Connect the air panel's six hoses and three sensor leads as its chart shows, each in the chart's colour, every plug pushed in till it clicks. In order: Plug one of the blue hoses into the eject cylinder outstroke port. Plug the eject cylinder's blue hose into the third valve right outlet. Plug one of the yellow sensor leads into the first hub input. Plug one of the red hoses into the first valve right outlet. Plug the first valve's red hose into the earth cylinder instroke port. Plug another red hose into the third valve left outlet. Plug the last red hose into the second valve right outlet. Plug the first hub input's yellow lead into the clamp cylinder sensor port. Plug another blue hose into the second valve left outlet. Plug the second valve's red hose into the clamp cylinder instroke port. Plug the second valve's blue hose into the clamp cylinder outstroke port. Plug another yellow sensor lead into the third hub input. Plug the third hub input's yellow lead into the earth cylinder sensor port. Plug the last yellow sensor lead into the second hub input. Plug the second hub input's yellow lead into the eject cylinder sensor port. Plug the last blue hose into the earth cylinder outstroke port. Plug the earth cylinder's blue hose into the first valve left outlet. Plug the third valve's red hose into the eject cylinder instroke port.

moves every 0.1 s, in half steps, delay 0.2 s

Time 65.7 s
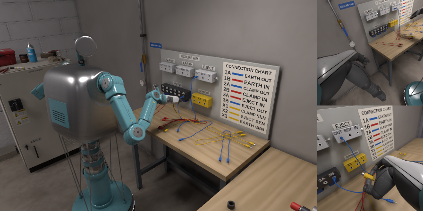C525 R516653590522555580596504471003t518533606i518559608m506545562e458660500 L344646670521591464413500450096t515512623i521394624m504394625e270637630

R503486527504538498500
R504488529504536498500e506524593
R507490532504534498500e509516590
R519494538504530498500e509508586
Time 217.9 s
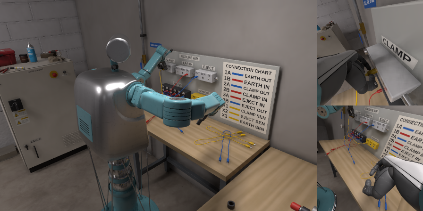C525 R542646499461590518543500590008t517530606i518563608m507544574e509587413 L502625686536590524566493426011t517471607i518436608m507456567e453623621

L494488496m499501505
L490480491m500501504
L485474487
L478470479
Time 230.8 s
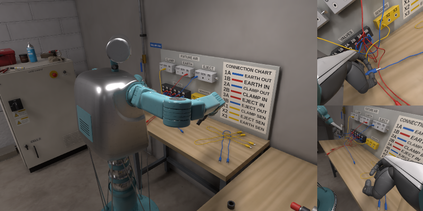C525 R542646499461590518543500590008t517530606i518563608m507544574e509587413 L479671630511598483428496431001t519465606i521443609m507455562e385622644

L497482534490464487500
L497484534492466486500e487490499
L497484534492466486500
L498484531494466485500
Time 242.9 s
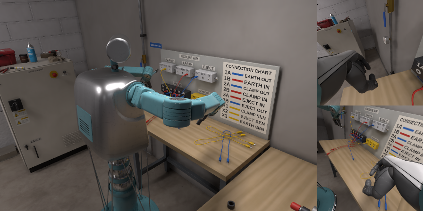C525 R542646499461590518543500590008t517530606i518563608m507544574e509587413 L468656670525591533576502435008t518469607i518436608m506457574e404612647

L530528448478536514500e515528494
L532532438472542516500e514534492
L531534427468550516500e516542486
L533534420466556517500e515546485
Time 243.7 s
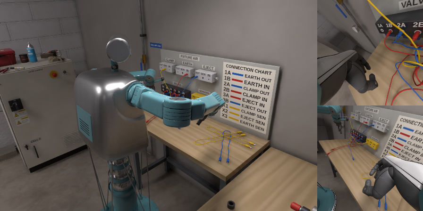C525 R542646499461590518543500590008t517530606i518563608m507544574e509587413 L479669641508598483523481405008t518469607i518436608m506457574e411628642

L509520406462576503500e504566463
L505516411464578498500e501568458
L499512418466578491500e494568452
L494510426468576486500e490568448
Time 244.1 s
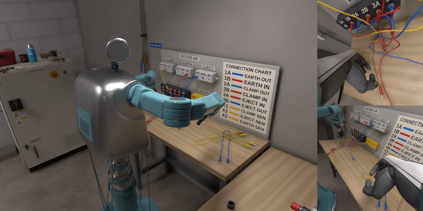C525 R542646499461590518543500590008t517530606i518563608m507544574e509587413 L481673620487590458473456414008t518469607i518436608m506457574e412642634

L490508437470572481500e487564445
L486508447474568474500e483562442
L481510456476562471500e477558438
L478510466482556469500e476552436
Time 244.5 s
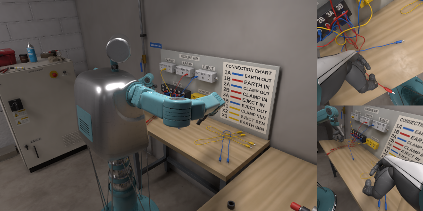C525 R542646499461590518543500590008t517530606i518563608m507544574e509587413 L479675605472581449430446452008t518469607i518436608m506457574e409656623

L478512475486550467500e475546437
L477516482487544466500e473542438
L473518488492538466500e471536439
L472518490495532467500e473530442
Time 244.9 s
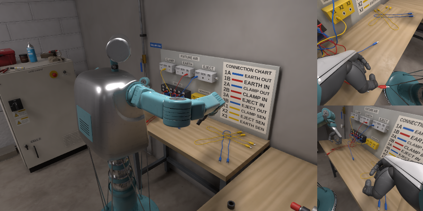C525 R542646499461590518543500590008t517530606i518563608m507544574e509587413 L474677598471582450408462491008t518469607i518436608m506457574e404666609

L472518495498526470500e474524446
L473518499500522474500e477518451
L476518500501518478500e479514457
L478516501502514480500e481512462
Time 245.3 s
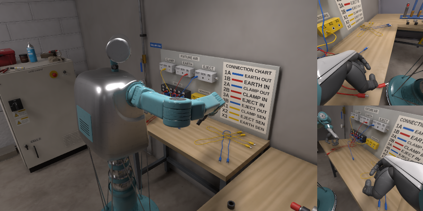C525 R542646499461590518543500590008t517530606i518563608m507544574e509587413 L469681597480586453402484513008t518469607i518436608m506457574e398671598

L481514502502510484500e485508470
L485510500501506488500e488506477
L489508500501504493500e491504484
Le496502491
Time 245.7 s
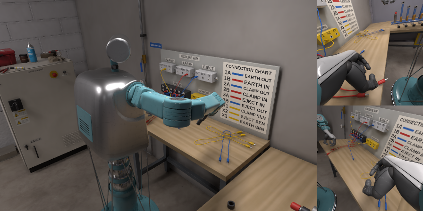C525 R542646499461590518543500590008t517530607i518563608m507544574e509587413 L465684597488588455402498522008t518469607i518436608m506457574e394673591

hold
L500500500500500500500
hold
hold
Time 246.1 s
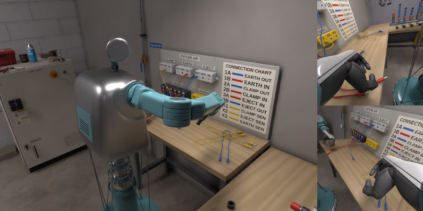C525 R542646499461590518543500590008t517530606i518563608m507544574e509587413 L464685597490589455403500523008t518469607i518436608m506457574e394673590

L500510500t500503500i500498500
L500524500e483498505
L498538501502502499500e472496510
L498548501e475496502
L500542500
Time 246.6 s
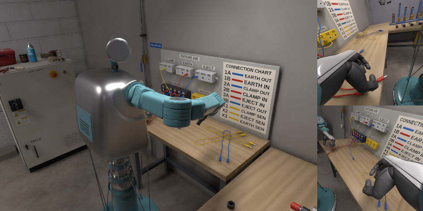C525 R542646499461590518543500590008t517530606i518563608m507544574e509587413 L464689597489589456403500523011t518472607i518435608m506457574e391673591

L500530500
L500516500
L500506500
hold
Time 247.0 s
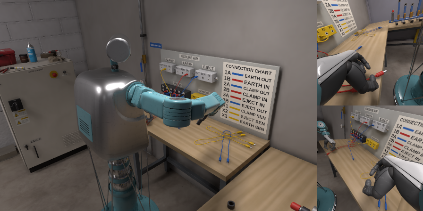C525 R542646499461590518543500590008t517530606i518563608m507544574e509587413 L464696597489589456403500524011t518472607i518434608m506457574e389673590

hold
L499502494500498500500
L498506486500496500500
L497512477500494500500
L495516474498494501500
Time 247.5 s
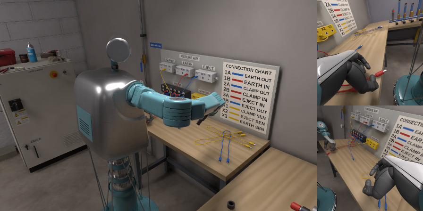C525 R542646499461590518543500590008t517530606i518563608m507544574e509587413 L463697597490589456403500523011t518472607i518434608m506457574e388673588

L496520476498496501500
L497522484
L499522492500498500500
L499522498
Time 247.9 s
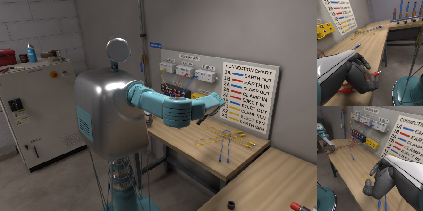C525 R542646499461590518543500590008t517530606i518563608m507544574e509587413 L463700592491589455402500519011t518472607i518434608m506457574e385673583

L500518500
L500514500
hold
hold
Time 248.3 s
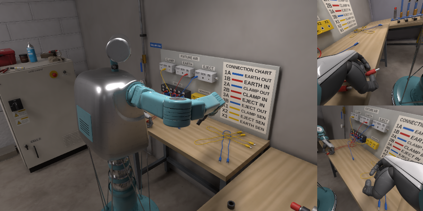C525 R542646499461590518543500590008t517530606i518563608m507544574e509587413 L463704591491589455402500519011t518472607i518434608m506457574e384673582

Li499499501
hold
Lt499499499
hold
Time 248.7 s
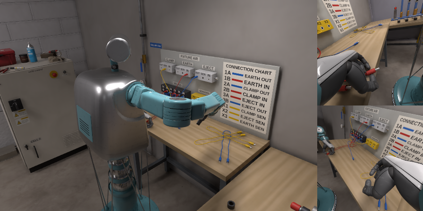C525 R542646499461590518543500590008t517530606i518563608m507544574e509587413 L463705591492589455402500519012t518472607i518435607m506457574e384673582

Lt500498500i500502501
Lt500499500i500504501
hold
Li501505500
Li501505500
Li501505500
Li500505500
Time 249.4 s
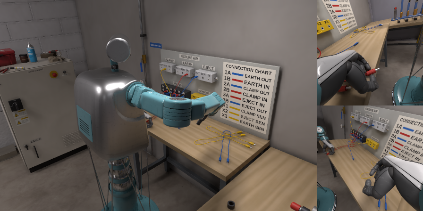C525 R542646499461590518543500590008t517530606i518563608m507544574e509587413 L463705591492589455402500519009t518472607i518439608m506457574e384673582

Li500504500
Li500504501
Li500504501
Li500504500
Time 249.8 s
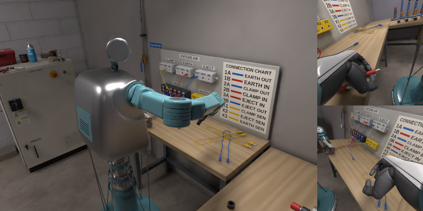C525 R542646499461590518543500590008t517530606i518563608m507544574e509587413 L463705591492589455402500519006t518472607i519444607m506457574e384673582

Lt500497499i500501499
Lt500494497i501503497m500500498
Lt500491496i501506496m501500497
Lt500491496
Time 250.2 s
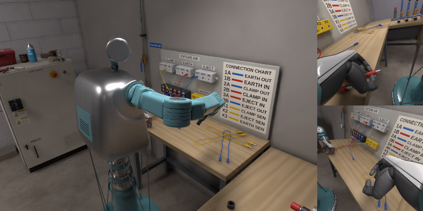C525 R542646499461590518543500590008t517530606i518563608m507544574e509587413 L463705591492589455402500519004t518471607i519446607m506457574e384673582

Lt499493496m500500497
Lm500500497
Lm500500497
Lm500500497
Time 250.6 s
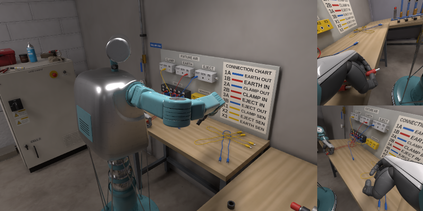C525 R542646499461590518543500590008t517530606i518563608m507544574e509587413 L462705591492589455402500519002t519468607i519446607m506457570e384673582

hold
L503500501t499493495i502508496m500500497
L503498503m500500497
L504490505
L504480509496500502500i500509495m500499498
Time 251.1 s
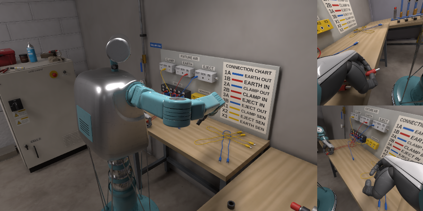C525 R542646499461590518543500590008t517530606i518563608m507544574e509587413 L462705591491589455402500519001t519467607i520445607m507457565e384673582

L505470515490500502500
L504464520484500503500t500497497i500506497m500499499
L507458525482498504500t500500498i501504498m500499499
L509456531479492503500t499500498
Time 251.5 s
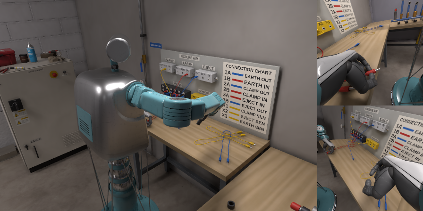C525 R542646499461590518543500590008t517530606i518563608m507544574e509587413 L463700593491587451402500519001t518467607i519445608m507456563e387673586

L509456535479484503500e510494537
L512456538481478502500e504492533
L513456540484472503500
L514460537487468501500
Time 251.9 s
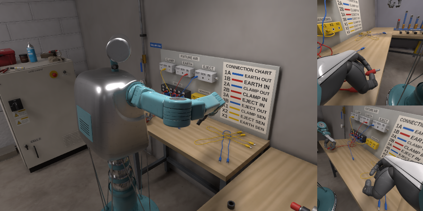C525 R542646499461590518543500590008t517530606i518563608m507544574e509587413 L465691599493579438401500511003t518468606i519445608m507455562e390672593

L514462537489464500500
L514462537491462500500
L514462537491462500500
L514462537492464497500
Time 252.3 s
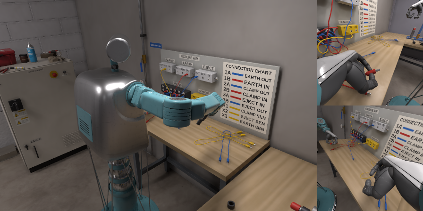C525 R542646499461590518543500590008t517530606i518563608m507544574e509587413 L469682607509572432401499487003t518468606i519445608m507455562e391672593

L514460537492464497500
L514462537492462497500
L516462537492462497500e496500500
L515462535491462495500e494500501
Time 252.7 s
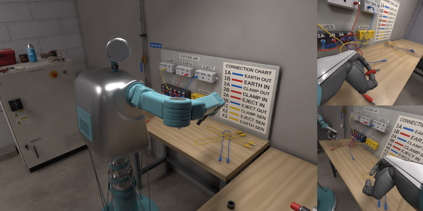C525 R542646499461590518543500590008t517530606i518563608m507544574e509587413 L472673615528568432408499461003t518468606i519445608m507455562e392673592

L513462534491462495500
L513462536491462495500e508502492
L515462535493462494500e497498503
L515462535493462494500e501500502
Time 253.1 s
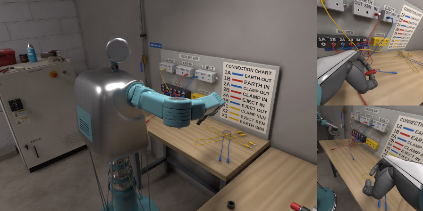C525 R542646499461590518543500590008t517530606i518563608m507544574e509587413 L476665623548563439422498437003t518468606i519445608m507455562e393673592

L515462535495462493500i501505497e514504496
L515462535494462492500t500499499e511500500
L516462532494464492500t500498499e506498504
L516462532495464493500t500499500e505496511
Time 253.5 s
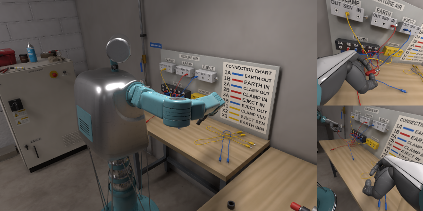C525 R542646499461590518543500590008t517530606i518563608m507544574e509587413 L480657631566558452442498418003t518468606i519445608m507455562e394673592

L516462532497462493500e513498510
L516462532496462491500t500499499e514500511
L516462532498462490500e524500509
L517462534498462490500e527496512
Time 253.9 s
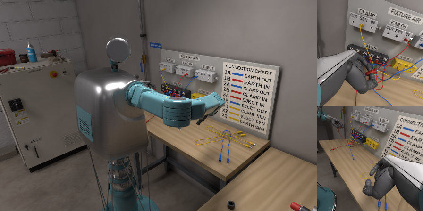C525 R542646499461590518543500590008t517530606i518563608m507544574e509587413 L484649638580552469466497406003t518468607i519445607m507455562e396672595

L518462531498462490500e535494511
L518460531499462492500e536492517
L518462531499462492500e535488526
L519462533500462491500e538488527
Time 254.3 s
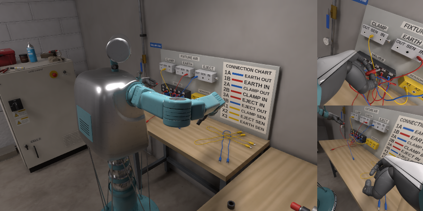C525 R542646499461590518543500590008t517530606i518563608m507544574e509587413 L488640646589546492492497400003t518468606i519445607m507455562e403671598

L519462533500462491500e544486525
L520462531500462491500e543480529
L520462531502462490500e543476534
L519462533503462492500e549474531
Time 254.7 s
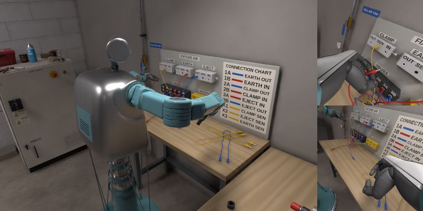C525 R542646499461590518543500590008t517530606i518563608m507544574e509587413 L492632654590540516519496402003t518468606i519445607m507455562e411668604

L520462535503462492500e551468532
L521462532503462492500e552466530
L523464532503464492500e553462531
L522464530504466494500e551456532
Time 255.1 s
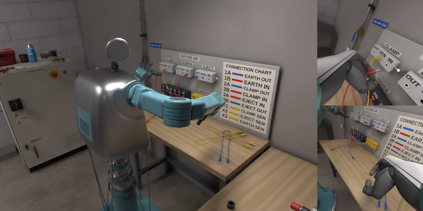C525 R542646499461590518543500590008t517530606i518563608m507544574e509587413 L496624662585534541545496411003t518468606i519445607m507455562e422661610

L518470527501470497500e545452533
L515476524497476503500e544456525
L512486517491482510500e541462515
L511496510486490519500
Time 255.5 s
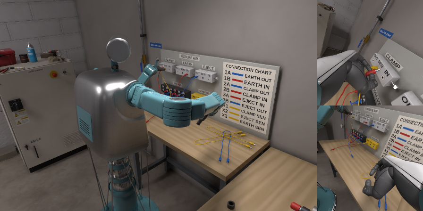C525 R542646499461590518543500590008t517530606i518563608m507544574e509587413 L500617669573531561565495424003t518468606i519445607m507455562e431652617

L508504508482498523500
L504510505479502527500
L503512501476504530500
L504514500476506530500
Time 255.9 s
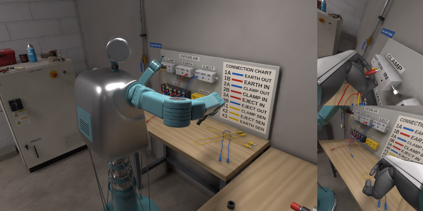C525 R542646499461590518543500590008t517530606i518563608m507544574e509587413 L501617671564546561570497428003t518468606i519445607m507455562e438646618

L505514502476506530500
L505514502476506530500
L505514502476504530500e535470491
L505514502478504529500e544476472
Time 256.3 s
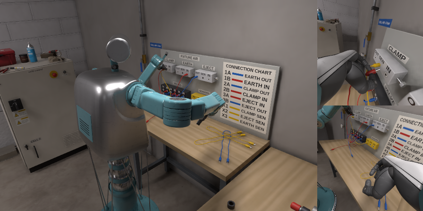C525 R542646499461590518543500590008t517530606i518563608m507544574e509587413 L502621671554569549568500426003t518468606i519445607m507455562e444639620

L504514500479504527500e545480467
L504510500483504521500e534480474
L503510501488502516500e523484483
L503504501493502510500e515488489
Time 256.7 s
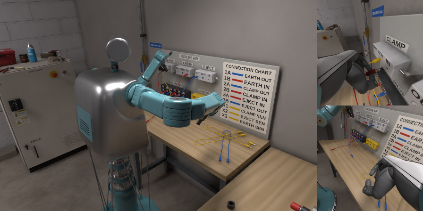C525 R542646499461590518543500590008t517530606i518563608m507544574e509587413 L502624671539585535565501424003t518468606i519445607m507455562e452634614

L500504500496500506500
L500500500499500503500
L500500500
hold
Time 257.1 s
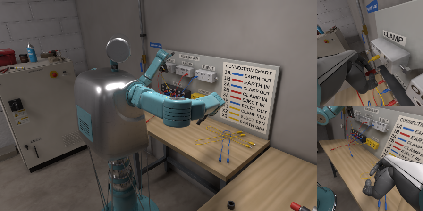C525 R542646499461590518543500590008t517530606i518563608m507544574e509587413 L502626670534589530564501423003t518468606i519445607m507455562e454632613

hold
hold
hold
L505500507498494501500
L512500512497490503500
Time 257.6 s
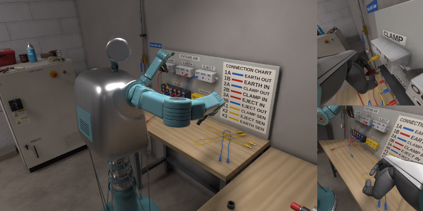C525 R542646499461590518543500590008t517530606i518563608m507544574e509587413 L502625670534589530564501423003t518468606i519445607m507455562e454632613

L516500517497486503500
L516502517497486503500e511462510
L513502514499490503500e506470513
L508500509t500497499i501506497e500482511
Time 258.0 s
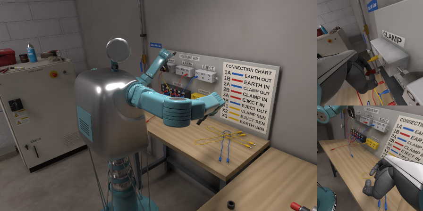C525 R542646499461590518543500590008t517530606i518563608m507544574e509587413 L505626673530590531570501429003t518468606i519445607m507455562e457626614

L508500508t500498499i501505497e500488509
L508498508t500499499e500488509
L507498506e500492504
L506500504501500497500e499498503
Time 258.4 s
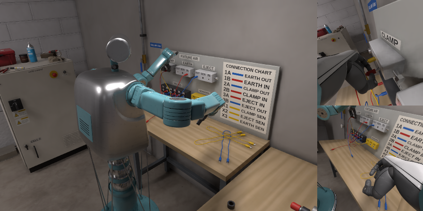C525 R542646499461590518543500590008t517530606i518563608m507544574e509587413 L507626675528591531572502431003t518468607i519445607m507455562e457622616

Lt500498499
Lt500497499i500506497
Lt501496498i501507496
Lt501495497i501508495
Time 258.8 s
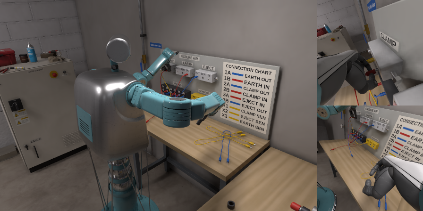C525 R542646499461590518543500590008t517530606i518563608m507544574e509587413 L507626676529590532572502431003t518468606i520445607m507455562e457622616

Lt501495497i502509495
Lt501488493i503515490m500500502
L503500501t503480488i505521484
Lt503479487i504522482m500500501
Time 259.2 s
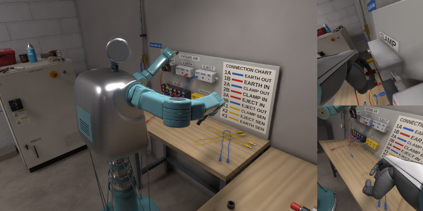C525 R542646499461590518543500590008t517530606i518563608m507544574e509587413 L508626676529590532572502431002t518467607i519445607m507455562e457622616

Lt503477485i505524481
L505500502t504477485m500500499
L509500505
L511500506e500488504
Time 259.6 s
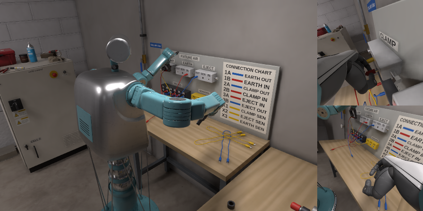C525 R542646499461590518543500590008t517530606i518563608m507544574e509587413 L508626676529590532572502431001t517466606i519446607m507455564e457622616

L512498508e497484508
L512498508e501482506
L516500511
L518500512
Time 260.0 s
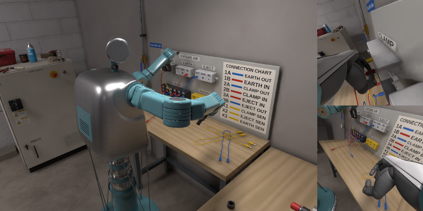C525 R542646499461590518543500590008t517530606i518563608m507544574e509587413 L509626677528590532572502431001t517466606i519445608m507455563e457620617

L518500512
L517502510t504477484i505524482
L514500507502502499500
hold
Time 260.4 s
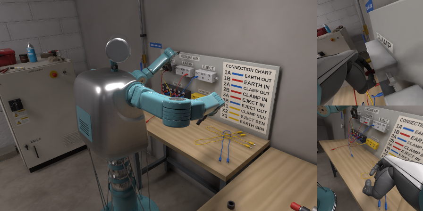C525 R541646499461590518543500590008t517530606i518563608m507544574e509587413 L510626678528591532573502431000t516465606i519445608m507455563e458618617

hold
hold
L506500504
L503500501
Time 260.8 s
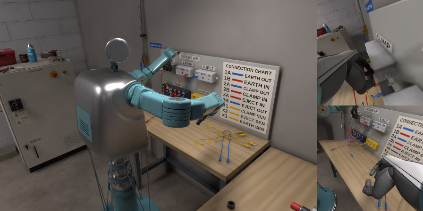C525 R541646499462590518543500590008t517530606i518563608m507544574e509587413 L511626678529590532573502431000t514465606i519445608m507455563e458618617

L498500501
L496498500
L497498499
Lt505479485i505523482
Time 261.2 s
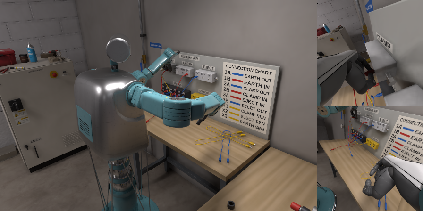C525 R542646499461590518543500590008t517530606i518563608m507544574e509587413 L510626678529590532572502431000t516465606i519445608m507455563e457619617

Lt504482488i504520486m500500498
Lt503486491i503517489m500499498
Lt503488492i503515490
Lt501493496i501509495m500500501
L500500500t500499500i500501500
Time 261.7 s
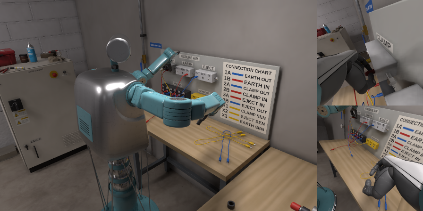C525 R542646499461590518543500590008t517530606i518563608m507544574e509587413 L510626678529590532572502431001t516465606i519445609m507454561e457619617

Lt500501500i501500500
Li500499499
L501502502t500502499i500499499
Lt500503499i499498499
Lt501506501i499493499m500501504
Lt501505500i499493499m500501506
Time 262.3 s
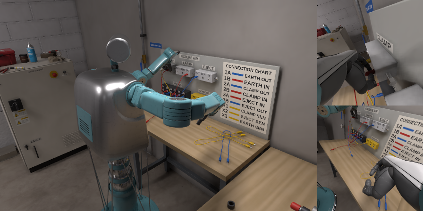C525 R542646499461590518543500590008t517530606i518563608m507544574e509587413 L510626678529590532572502431004t516468606i518442609m507455562e457619617

Lt502501500i500496500m500500506
Lt501497499m500500506e489496516
Li500501500m500500505e480488529
Lm500501505e476482535
